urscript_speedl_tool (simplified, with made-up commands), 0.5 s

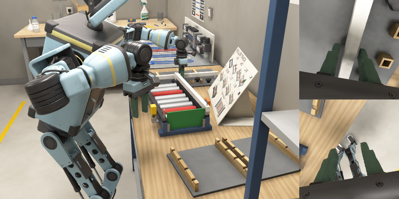R -44 461 938, 0 100 0, -61 0 -79, 41. L 186 641 1809, 0 100 0, 15 0 -99, 33. Base. Camera 682, -1 41 91, 100 2 0

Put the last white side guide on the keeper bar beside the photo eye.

right: speedl(in_tool([0.000, 0.000, 0.000, 0.00, 0.00, 0.00]), a=5)
right: rq_move(161)
left: speedl(in_tool([0.000, 0.000, 0.001, 0.00, 0.00, -0.02]), a=5)
left: rq_move(235)
set_base([0.000, 0.000, 0.000])
